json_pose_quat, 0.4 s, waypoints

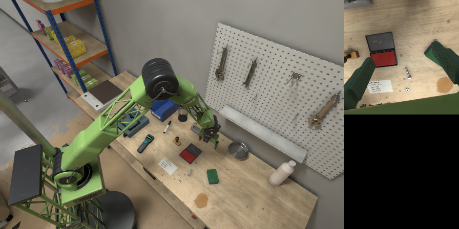R 866 -75 215, 14 8 -99, 51 -86 0, 104. Base. Camera 390 -614 1299, 25 60 -76, 92 -38 0
{"arm": {"position": [0.866, -0.075, 0.215], "rotation": [0.021, -0.961, -0.265, -0.078], "gripper": 0.104}, "base": [0.000, 0.000, 0.000]}

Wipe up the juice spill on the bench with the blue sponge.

{"arm": {"position": [0.866, -0.074, 0.215], "rotation": [0.020, -0.961, -0.265, -0.077]}, "base": [-0.011, 0.023, -0.207]}
